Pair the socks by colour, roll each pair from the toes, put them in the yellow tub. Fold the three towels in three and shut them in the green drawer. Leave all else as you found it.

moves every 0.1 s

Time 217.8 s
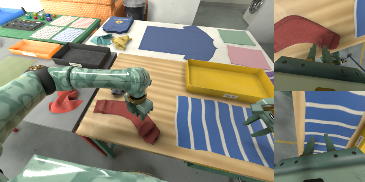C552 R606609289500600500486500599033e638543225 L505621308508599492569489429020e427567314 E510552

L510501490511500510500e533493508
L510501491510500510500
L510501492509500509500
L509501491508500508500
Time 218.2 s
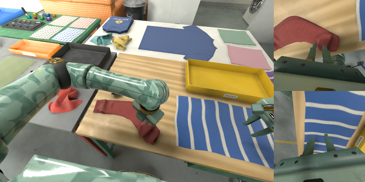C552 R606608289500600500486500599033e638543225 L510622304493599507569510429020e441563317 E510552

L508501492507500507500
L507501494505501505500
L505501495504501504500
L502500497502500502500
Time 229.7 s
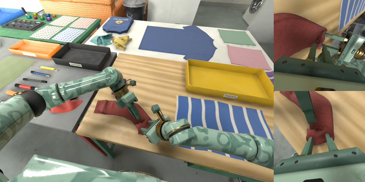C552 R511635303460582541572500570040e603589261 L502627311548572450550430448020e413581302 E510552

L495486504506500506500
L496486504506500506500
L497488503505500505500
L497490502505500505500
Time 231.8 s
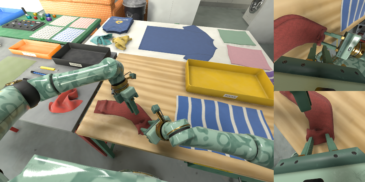C552 R511635303460582541572500570040e603589261 L500620313540582458557442441020e411574306 E510552

R500496500
R500495500
R500494500
R500494500
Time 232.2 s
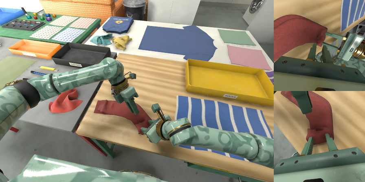C552 R511633303460582541572500569040e603588262 L500620313540582458557442441020e411574306 E510552

R500494500
R500494499
R500494499
R500494499
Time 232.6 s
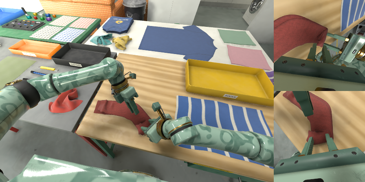C552 R511630303460582541572500570040e603587263 L499620313540582459557442441020e411574306 E510552

R500494499
R500495499
R501495499
R501494499
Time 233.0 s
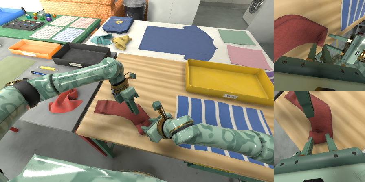C552 R512628303460582541572500569040e604587263 L499620313540582458557442441020e411574306 E510552

R500495499
R500496500
R500497500
hold
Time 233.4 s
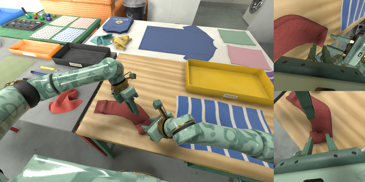C552 R512626303460582541572500570040e604586264 L499620313540582458557442441020e411574306 E510552

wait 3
R500500499
hold
hold
R500499499
hold
hold
R510498498500500499500 L501500499
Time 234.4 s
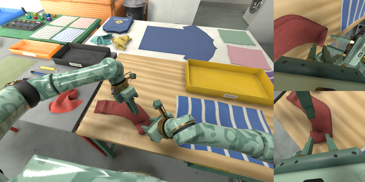C552 R512626302460582541572500570040e604586264 L500620313540582459557442441020e411574306 E510552

R521497497499499498500 L502501499501500501500
R529495496499498498500 L502501498502500502500
R534494496498498497500 L502501498502500502500
R539494495498498496500 L503501497502500502500
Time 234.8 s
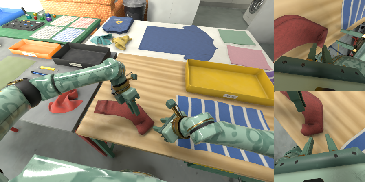C552 R526624300462584539570499571040e614579259 L501621312538584460558445440020e412574306 E510552

R541494495498497495500 L504501497503500503500
R543493496497496494500 L504501496504500503500
R543493496496496494500 L504500496504500503500
R543493497496496494500 L505500496504500504500
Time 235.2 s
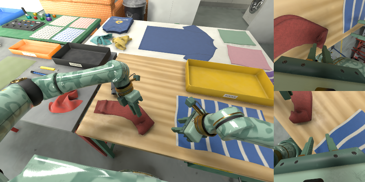C552 R545621298468589532566496575040e626567250 L502621311534588465561452437020e414573307 E510552

R543492498497495493500 L505501496505500506500
R544492499496494492500 L506500495508500508500
R546492499495492491500 L507500493510500509500
R546493500495491491500 L507499492511500511500
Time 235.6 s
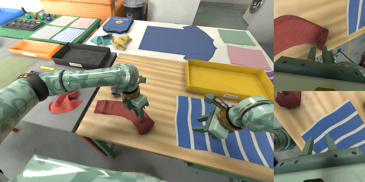C552 R565617298476594524556493582040e633556241 L505621308522595477566468432020e420571311 E510552

R545492501495491490500 L508499492512500513500
R539492501495492491500 L508499493512500512500
R534493500495492492500 L508499492511500511500e530490509
R529494499496493493500 L507501493511500511500
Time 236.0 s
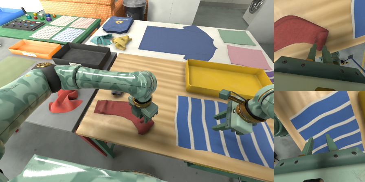C552 R582614298485598515545493589040e636550235 L509621305505600495570493429020e432566315 E510552

R526495499497493494500 L508502492510500510500
R524495498497493495500 L509503492510500510500
R522495498497493496500 L508504492510501510500
R518496498497494496500 L507504493509501509500
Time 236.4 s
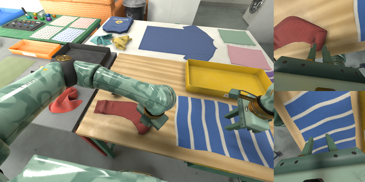C552 R592612297490599509534495594040e636547233 L512623302490599511568515429020e447561317 E510552

R516496499498495496500 L506505494508500508500
R511496499499496497500 L505504495507500506500
R507497499499498498500 L504502496505500505500
R504499499499499499500 L502501498
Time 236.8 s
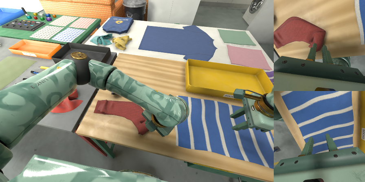C552 R596611297494600507529496595040e637546232 L514625300481596520567528431020e458557317 E510552

R501500500
hold
hold
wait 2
L500500499
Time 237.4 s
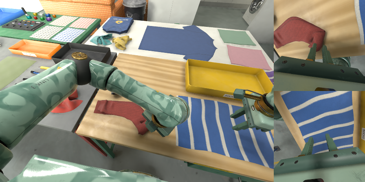C552 R596611297494600506529496596040e637546232 L514625300481596520567527431020e459557316 E510552

L500500498
hold
hold
hold
L500503501501500501514
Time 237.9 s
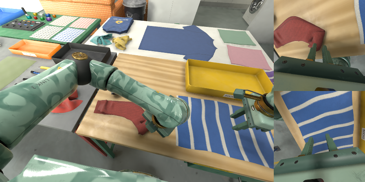C552 R596611297494600506529496596040e637546232 L514625300481596520567527431020e459558316 E510552

L500507502
L499509502502500501500
L499510502502500501500
L500510502501500501500
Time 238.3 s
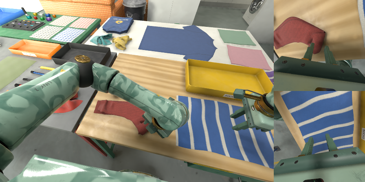C552 R596611297494600506529496596040e637546232 L514629301479595522566530432034e460560315 E510552

L500509501
L499508500e498510497
L499508501
L499508501
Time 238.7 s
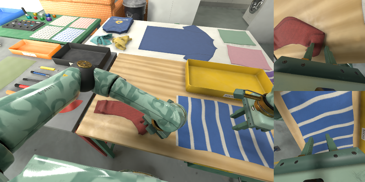C552 R596611297494600506529496596040e637546232 L514633301479595522566531432034e460564314 E510552

L499508500
L498507500
L498506501
L499504501
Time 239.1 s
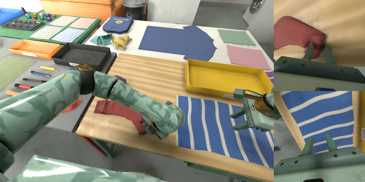C552 R596611297494600506529496596040e637546232 L514636301479595522566531432034e459566313 E510552

L499503500
hold
hold
L498502501500500500489
L497502502
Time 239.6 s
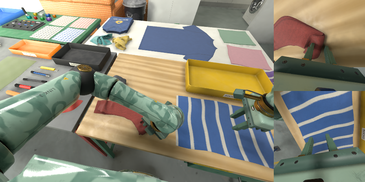C552 R596611297494600506529496596040e637546232 L514637302479595522566531432022e459566314 E510552

hold
hold
hold
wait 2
L498500501500500500490
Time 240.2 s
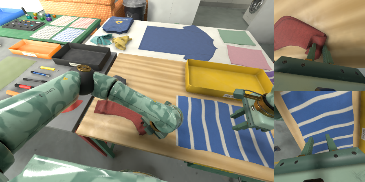C552 R596611297494600506529496596040e637546232 L513637302479595522566531432022e459566314 E510552

L497500502
L498501501500500500497
hold
hold
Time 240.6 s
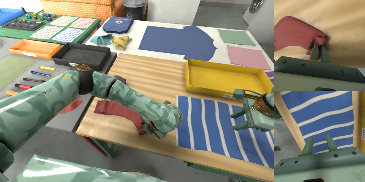C552 R596611297494600506529496596040e637546232 L513637303479595523566531432011e458566314 E510552

hold
hold
L498501501499500500495
L498501502499500500495
hold
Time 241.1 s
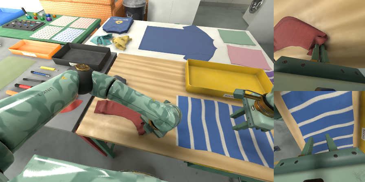C552 R596611297494600506529496596040e637546232 L512637303479595522566531431005e458566314 E510552

hold
hold
L498500501498500498490
L498498501496500495500
L498496502494500493500
